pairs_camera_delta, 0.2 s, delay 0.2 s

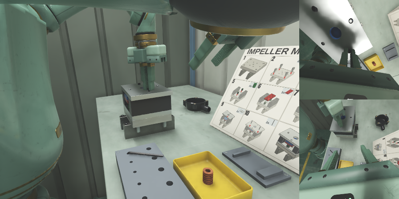R 130 -87 410, -36 55 75, 81 -21 55, 70. L -3 -42 565, 7 96 27, 85 9 -52, 9. Base. Camera 287, -7 -96 -27

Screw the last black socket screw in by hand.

R: position x=+0 y=+0 z=+0 rotation rx=+0.0 ry=+0.0 rz=-0.1 | L: position x=+1 y=+0 z=+0 rotation rx=+0.6 ry=+8.2 rz=+2.4 grip=-9 | base forward=+0 left=+0 turn_left=+0.0
